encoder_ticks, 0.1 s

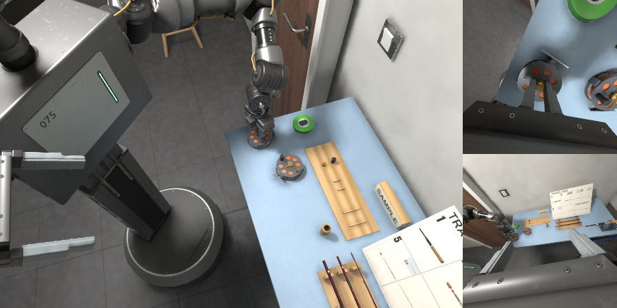R joints 131 54 -59 144 -69 21 -22, 366 -160 630, 54 61 -58, 75 -66 -1, 110. L joints 61 60 -96 117 -67 -27 24, 350 375 47, 0 0 -100, 89 -46 0, 17. Torso joints 912. Base. Camera 643 -173 999, -31 39 -87, 87 49 -9
3541,2668,1376,3682,1266,2289,1794,110,2740,2733,952,3377,1289,1742,2323,17,912,0,0,2048

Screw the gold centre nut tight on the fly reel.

3541,2665,1376,3681,1265,2287,1795,110,2751,2733,926,3373,1310,1743,1981,0,913,0,0,2048
